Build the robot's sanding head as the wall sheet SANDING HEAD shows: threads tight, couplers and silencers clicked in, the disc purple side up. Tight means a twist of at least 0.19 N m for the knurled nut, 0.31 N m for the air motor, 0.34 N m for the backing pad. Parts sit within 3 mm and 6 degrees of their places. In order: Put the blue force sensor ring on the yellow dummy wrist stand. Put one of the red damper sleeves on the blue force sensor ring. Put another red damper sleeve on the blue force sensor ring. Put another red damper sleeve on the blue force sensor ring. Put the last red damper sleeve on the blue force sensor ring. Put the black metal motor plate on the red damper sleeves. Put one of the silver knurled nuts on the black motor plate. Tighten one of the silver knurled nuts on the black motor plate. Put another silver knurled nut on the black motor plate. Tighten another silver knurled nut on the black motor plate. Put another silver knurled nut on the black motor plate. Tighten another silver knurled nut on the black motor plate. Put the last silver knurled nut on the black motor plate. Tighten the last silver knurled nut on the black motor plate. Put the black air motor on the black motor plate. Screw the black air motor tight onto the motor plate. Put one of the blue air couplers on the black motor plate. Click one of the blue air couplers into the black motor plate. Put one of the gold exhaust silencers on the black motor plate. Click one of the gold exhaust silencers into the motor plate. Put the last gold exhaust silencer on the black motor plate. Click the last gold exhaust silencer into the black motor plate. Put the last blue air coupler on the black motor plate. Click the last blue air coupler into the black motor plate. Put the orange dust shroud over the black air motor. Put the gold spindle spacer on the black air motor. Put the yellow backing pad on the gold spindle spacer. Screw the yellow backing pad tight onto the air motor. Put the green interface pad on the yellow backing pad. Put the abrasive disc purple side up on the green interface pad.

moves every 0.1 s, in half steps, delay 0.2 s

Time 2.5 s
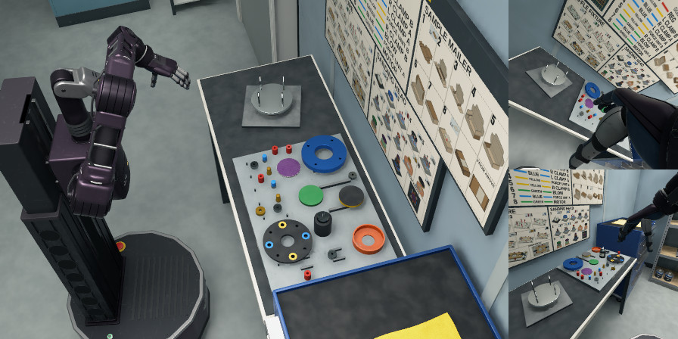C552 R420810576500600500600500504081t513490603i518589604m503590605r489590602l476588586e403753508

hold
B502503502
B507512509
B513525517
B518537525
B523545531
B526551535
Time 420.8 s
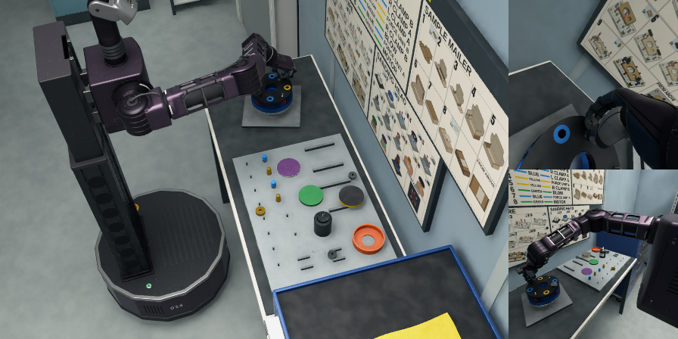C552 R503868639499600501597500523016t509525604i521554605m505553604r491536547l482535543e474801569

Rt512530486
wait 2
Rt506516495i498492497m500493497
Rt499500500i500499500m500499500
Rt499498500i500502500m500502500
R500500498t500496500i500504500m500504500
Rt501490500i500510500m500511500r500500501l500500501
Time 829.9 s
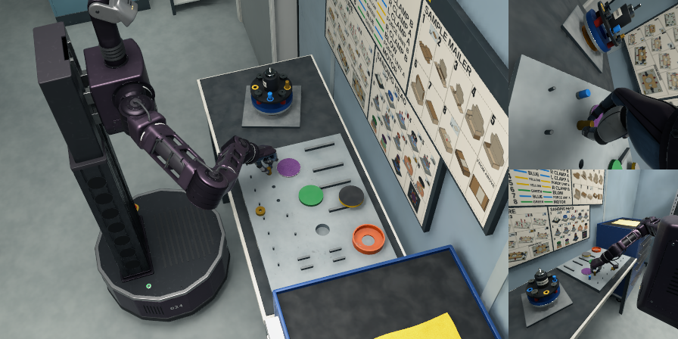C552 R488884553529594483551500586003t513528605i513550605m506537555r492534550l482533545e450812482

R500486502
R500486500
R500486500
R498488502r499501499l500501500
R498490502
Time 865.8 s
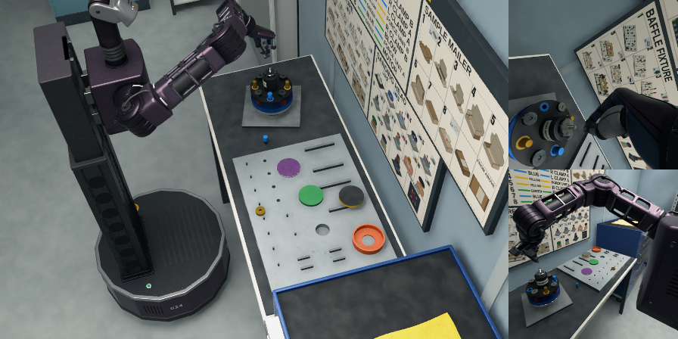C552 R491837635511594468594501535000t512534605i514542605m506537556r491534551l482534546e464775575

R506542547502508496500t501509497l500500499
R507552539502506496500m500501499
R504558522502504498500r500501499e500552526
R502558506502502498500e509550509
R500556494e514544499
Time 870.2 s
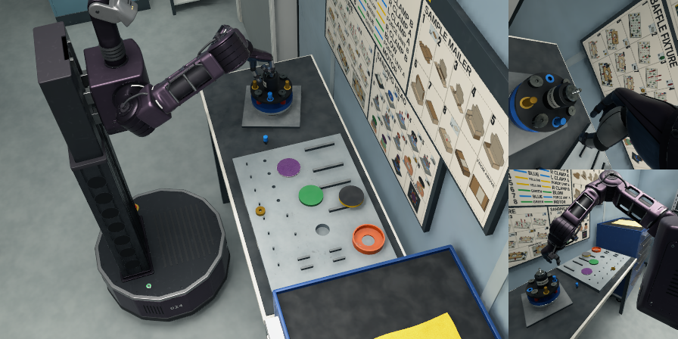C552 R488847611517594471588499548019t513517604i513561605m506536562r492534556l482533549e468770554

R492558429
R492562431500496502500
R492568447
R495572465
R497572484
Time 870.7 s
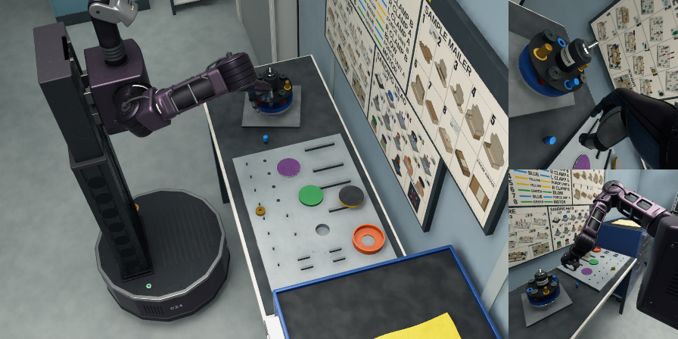C552 R486862592517594471586500551020t513517604i513562605m506536562r492534556l482533549e474778543

R497568492
R498558496
R498546498
R498532500
R498518500
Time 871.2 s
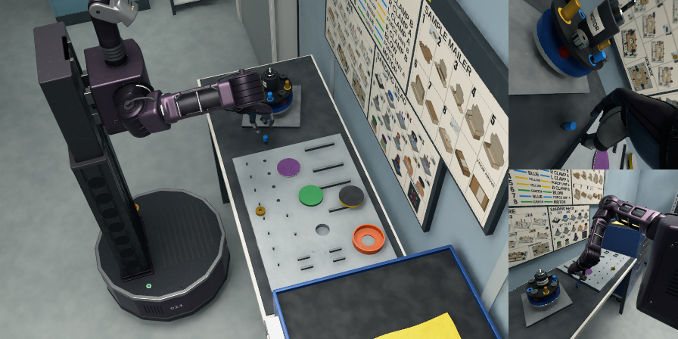C552 R485879589517594470586501551020t513517604i513562605m506536562r492534556l482533549e477792544

hold
hold
R498500502
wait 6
R498500504
R498502504
R498504504
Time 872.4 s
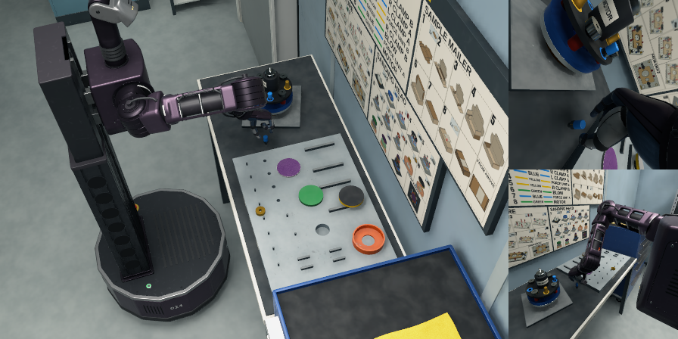C552 R485883588517594471586500551020t513517604i513562605m506536562r492534556l482533549e478794545

R498506502
R498508502
R498510502t500501500i500499500
R498510502t501506499i501495499m500500499r500500499
R498510502t500501500i500499500m499500500r500501500
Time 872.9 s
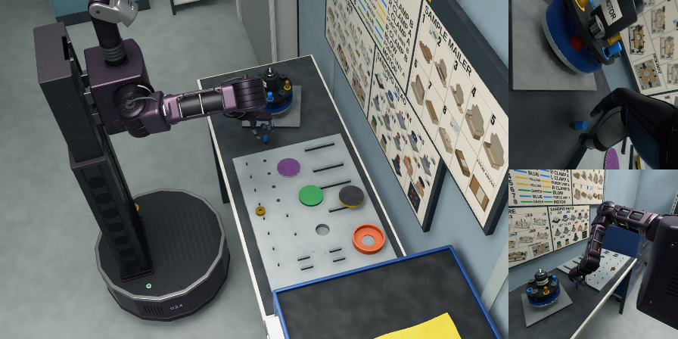C552 R485884589517594471586500551020t513517604i513562605m506536562r492534556l482533549e478795545

R498508502t500504500i500496500r500500499
R498508500t500498500i500502500m500500501r500500501
R500506500t500504499i500496499m501500500r500500499
R500504500t500499500i499500500r500500501
R498502502
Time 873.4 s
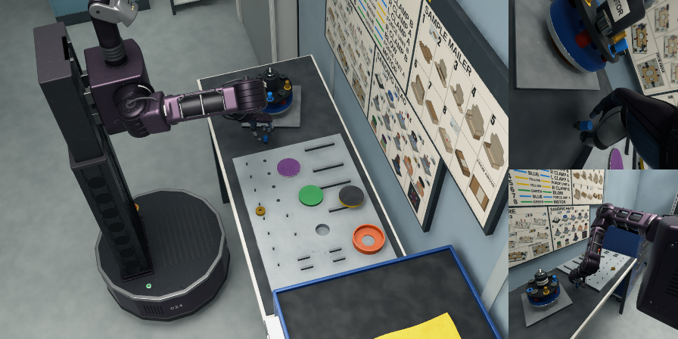C552 R485887589517594471586500551015t513520604i513559605m505536562r492534555l482533549e478798546

Rm499500500
Ri500501500
Rt500501500i501499500r500500499
Rt500500501i501500500
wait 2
Ri499500500
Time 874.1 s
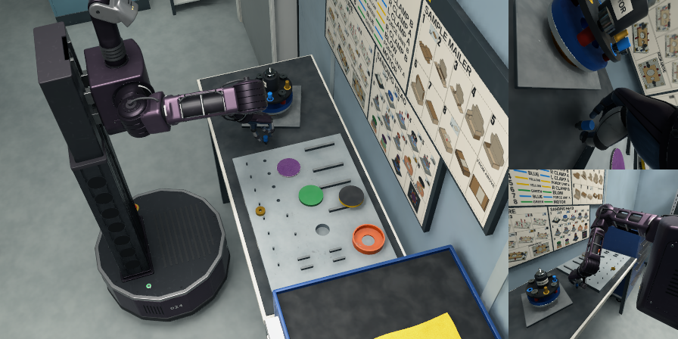C552 R485887589517594471586500551015t513520605i513558605m505536562r492534555l482533549e478798546

Rt500500499
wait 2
Rt500505500i500496500
Rt500504500
Rt500504500i500496500
Rt500504500i500496500
Ri500495500
Rt500503500
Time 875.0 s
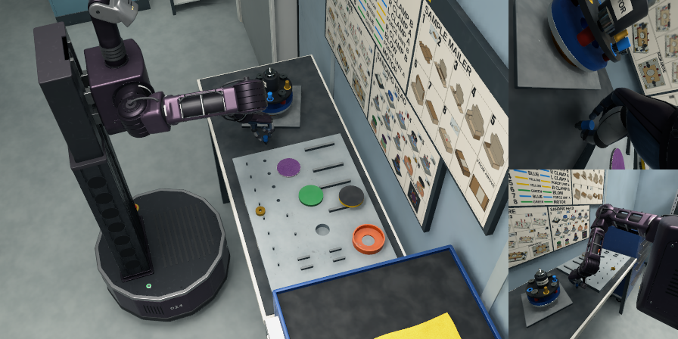C552 R485887589517594471586500551009t513524604i513555605m505536562r492534555l482533549e478798546

Rt500504500i501495500
Rt500502499i501497499
Rt500506498i501493498m500500499r500500499l500500499
Rt501508497i501492497m500500497r500500497l500500498
Rl501500498
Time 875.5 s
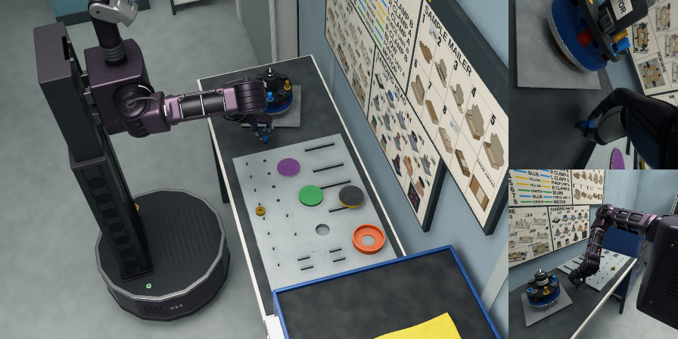C552 R485887589517594471586500551005t513526604i513551606m505536562r492534555l482533549e478798546

Rt501509498i501492497m500500497r500500498l501501498
Rm500500497r500500498l501501498
Rr500500498
Rm500500497r500500498l500500498
Rt501509497i502491497r500500498
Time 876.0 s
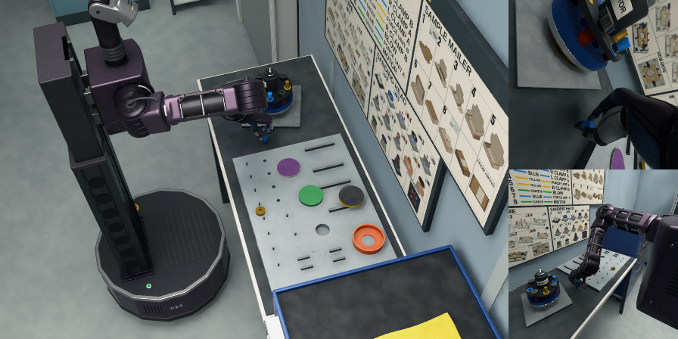C552 R485887589517594471586500551003t513527604i513550605m505537557r492534552l483534546e478798546

Rm500500498r500500498l500500498
Rt501510497m500500498r500501498
Ri501490497
hold
Rt501509497m500501499r500501499l500501499
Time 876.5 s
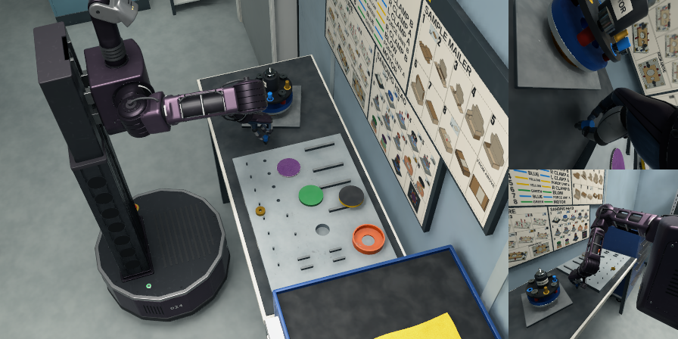C552 R485887589517594471586500551003t513528604i514550605m505537554r492534548l482534544e478798546

hold
hold
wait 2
R498496500
R498492500
R500490502
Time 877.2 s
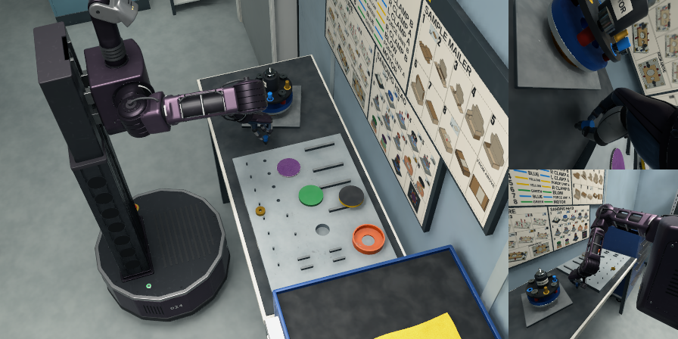C552 R485887589517594471586500551004t513528604i513550605m505538553r492535547l482535543e478798546

R500488502
R498488502
R498488502
R498490502
R498492502
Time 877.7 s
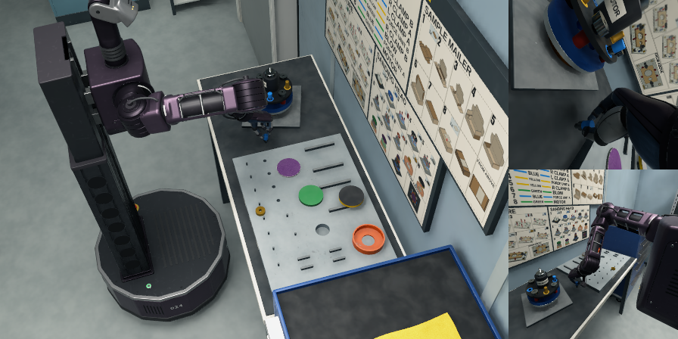C552 R485885589517594471586500551004t513528604i513550605m505538553r492535547l482535543e478796545

R498494502
R498494502
hold
R498496502
hold
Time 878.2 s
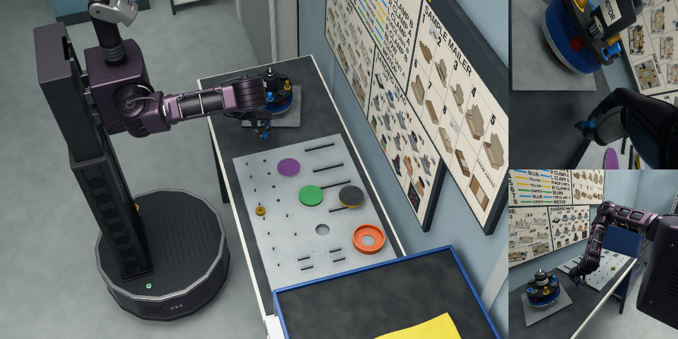C552 R485883589517594471586500551004t513528604i513550605m505538553r492535547l482535543e478795545

hold
hold
R498496502
R498490502e498488504
R498480504
R499472508
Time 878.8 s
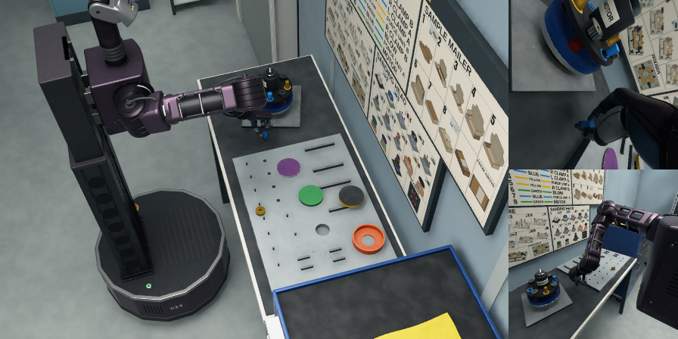C552 R485882589517594471586500551004t513528604i513550605m505538553r492535547l482535543e478793545

R499464510
R499462510
R497460510
R499458510
R499458512
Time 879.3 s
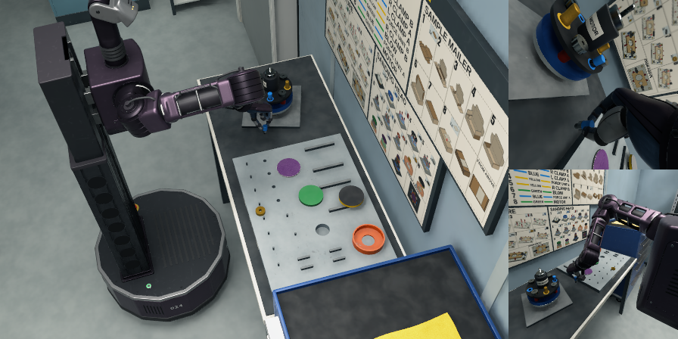C552 R485874591517594471586500551004t513528604i513550605m505538553r492535547l482535543e476786545

R501460512
R501460514
R499460516
R498460520
R498462520
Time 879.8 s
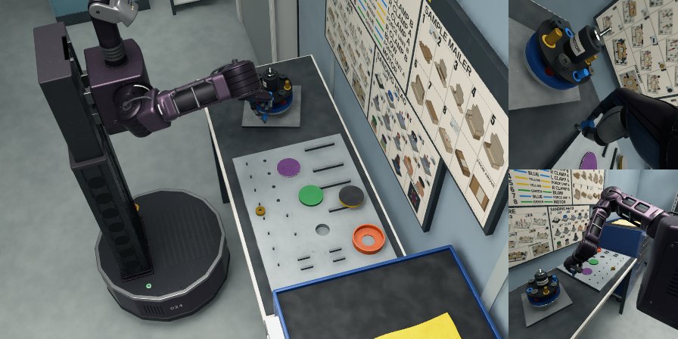C552 R486864594517594471586500551004t513528604i513550605m505538553r492535547l482535543e474779545

R500462520
R500462520
R500462520e485470509
R498464520t502509498r499501499
R498468520
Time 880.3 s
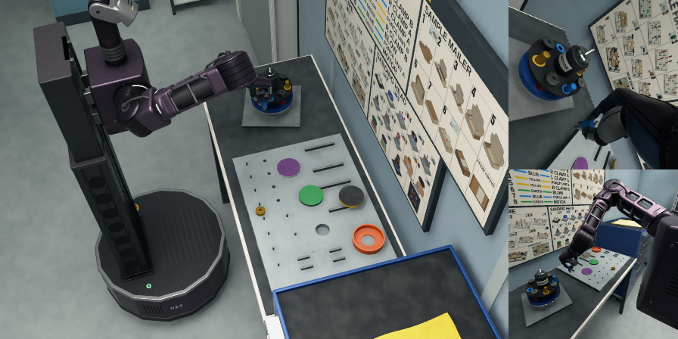C552 R486854599517594471586500551004t513528604i513550605m505538553r492535547l482535543e471772546

R499472518
R499476514
R499480510
R499488508
R498492506
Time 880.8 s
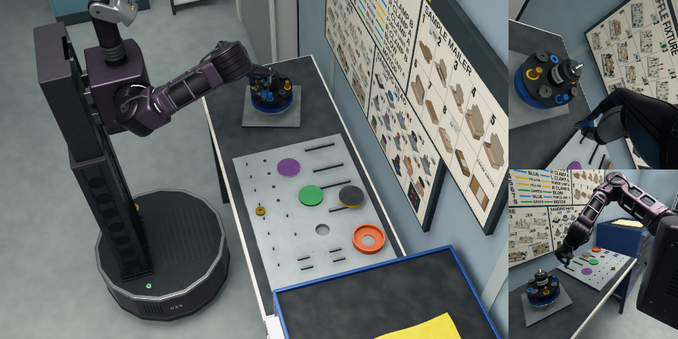C552 R486848602517594471586500551004t514528605i514550605m505538553r491536547l482535543e469768548

hold
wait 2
R500496504
R499492508
R501484516500502500500
R500478524
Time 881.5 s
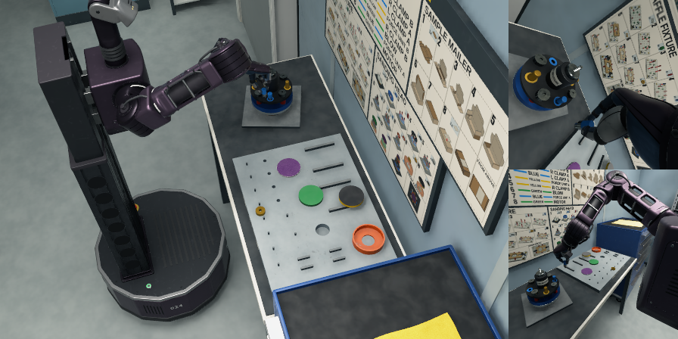C552 R487846603517594471586500551004t514528605i514550605m505538553r491536547l482535543e468767548

R502470530500504498500
R501468532500506498500
R503470534500506500500
R503474538500504500500
R505482541500506500500t500510497
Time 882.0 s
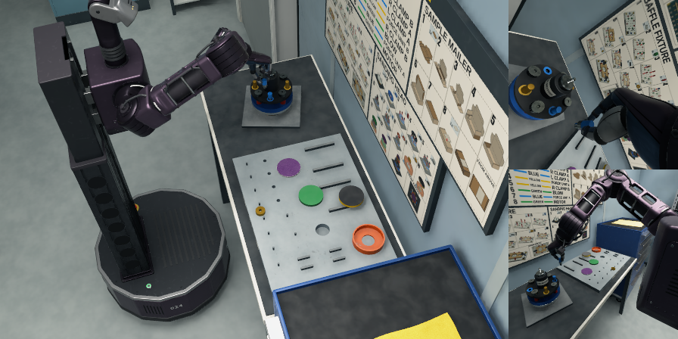C552 R487840610516594470588500548004t514528605i514550605m505538553r491536547l482535543e466764553

R504490545500506500500
R504496546500506500500
R504498548500508498500
R504498548500508498500
R504498548500508500500
